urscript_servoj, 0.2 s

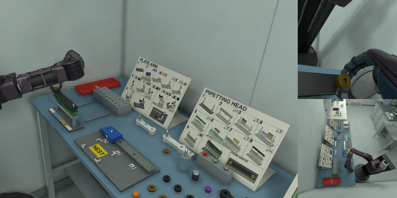R joints 109 40 -109 98 140 -74 -83, 416 -78 144, 1 0 -100, -65 76 -1, 22, tips 12 22 105, 20 57 105, 5 56 105, -8 33 55, -18 33 50. Torso joints 621. Base. Camera -433 -1224 800, 75 48 -45, 56 -82 7
servoj([1.8961, 0.6949, -1.8985, 1.7147, 2.4415, -1.2966, -1.4523])
rq_move(185)
set_thumb([0.012, 0.022, 0.105])
set_index([0.020, 0.057, 0.105])
set_middle([0.005, 0.056, 0.105])
set_ring([-0.008, 0.033, 0.055])
set_little([-0.018, 0.033, 0.050])
set_torso([0.621])
set_base([0.000, 0.000, 0.0000])

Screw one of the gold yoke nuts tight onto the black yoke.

servoj([1.9796, 0.8132, -1.9810, 1.8897, 2.3530, -0.9967, -1.0445])
rq_move(238)
set_thumb([0.013, 0.035, 0.101])
set_index([0.019, 0.050, 0.103])
set_middle([0.005, 0.051, 0.103])
set_ring([-0.008, 0.033, 0.052])
set_little([-0.017, 0.033, 0.048])
set_base([0.000, 0.000, 0.0001])
